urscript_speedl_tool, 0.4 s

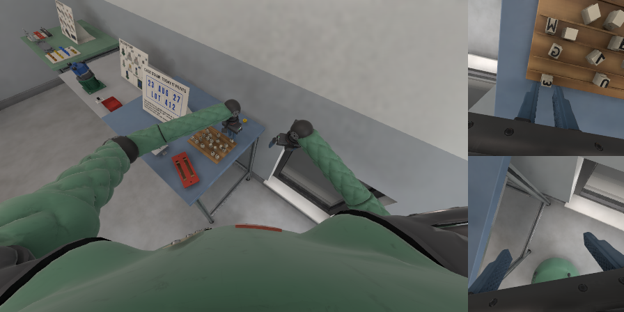R 253 691 480, -11 96 27, 99 14 -8, 110. L -13 736 596, 0 100 0, -77 0 64, 22. Base. Camera 797, 0 85 52, 100 0 0

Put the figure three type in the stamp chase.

speedl(in_tool([0.000, 0.000, 0.000, 0.00, 0.00, 0.00]), a=5) # right
rq_move(0) # right
speedl(in_tool([0.003, 0.002, 0.008, 0.00, 0.00, -0.01]), a=5) # left
rq_move(204) # left
set_base([0.000, 0.000, 0.000])
